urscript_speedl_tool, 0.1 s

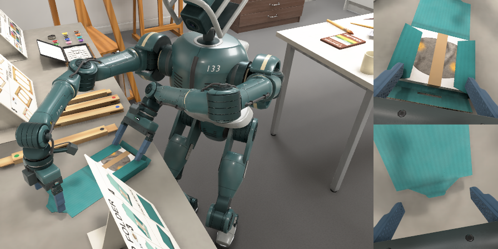R -379 713 620, -4 100 -4, 74 0 -68, 110. L -194 719 824, -47 72 -51, -74 0 68, 104. Base. Camera 761, 0 60 80, 100 0 0

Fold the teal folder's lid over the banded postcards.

speedl(in_tool([-0.003, -0.002, 0.003, -0.04, -0.03, 0.01]), a=5) # right
rq_move(0) # right
speedl(in_tool([0.000, 0.000, 0.000, 0.00, 0.00, 0.00]), a=5) # left
rq_move(15) # left
set_base([0.000, 0.000, 0.00])
